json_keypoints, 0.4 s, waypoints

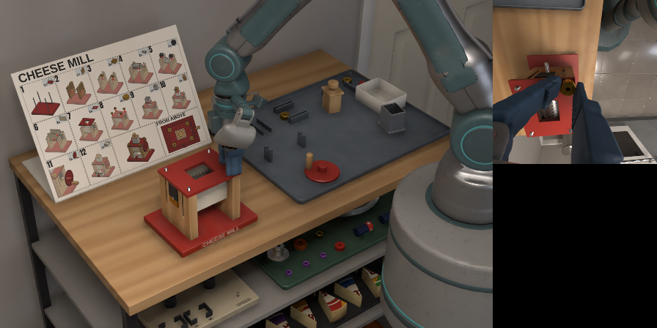R 385 326 157, -8 2 -100, -97 24 8, 25. Base. Camera -759 1073 1165, 67 -45 -59, -56 -83 1
{"arm": {"points": [394.2, 324.0, 276.4, 406.4, 320.6, 155.0, 363.2, 331.4, 158.6]}, "base": [0.0, 0.0, 0.000]}

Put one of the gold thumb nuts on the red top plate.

{"arm": {"points": [395.3, 324.0, 276.0, 395.2, 323.3, 155.5, 378.4, 334.2, 157.2]}, "base": [0.0, -0.2, 0.000]}
